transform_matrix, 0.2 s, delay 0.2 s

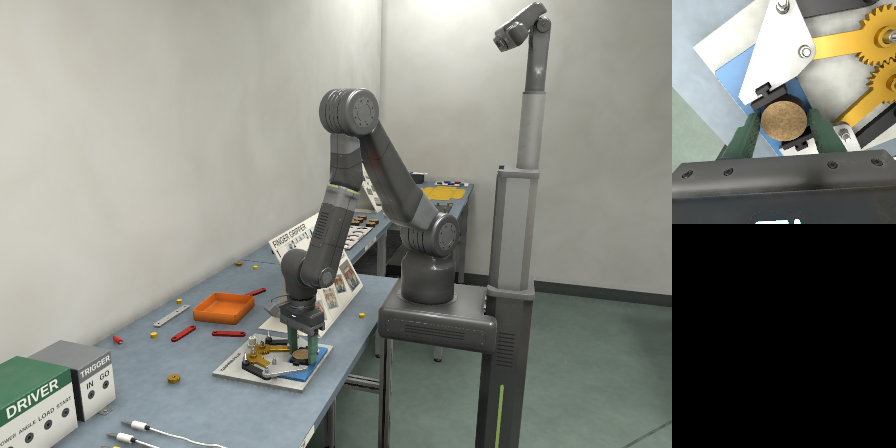R 315 289 38, 0 -1 -100, 91 -42 0, 56. Base. Camera -121 1335 644, 31 -92 -24, -95 -32 0
matrix: 0.419 0.908 -0.004 0.315 0.908 -0.419 -0.007 0.289 -0.008 -0.001 -1.000 0.038; gripper: 0.056
base: 0.000 0.000 0.000

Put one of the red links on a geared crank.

matrix: 0.586 0.810 -0.002 0.379 0.810 -0.586 0.000 0.309 -0.001 -0.001 -1.000 0.074; gripper: 0.042
